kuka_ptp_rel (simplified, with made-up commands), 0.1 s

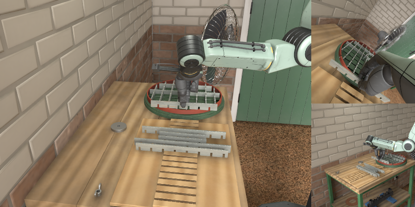R joints -1 15 83 -41 -108 100, 537 -130 80, -3 -7 -100, -31 -95 7, 0, tips 20 48 147, 30 67 149, 8 67 149, -14 51 68. Torso joints 823. Base. Camera 776 733 514, -14 -88 -44, -99 16 -1

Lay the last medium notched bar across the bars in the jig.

PTP_REL {A1 2.06, A2 -0.51, A3 0.58, A4 -0.48, A5 1.36, A6 -1.55}
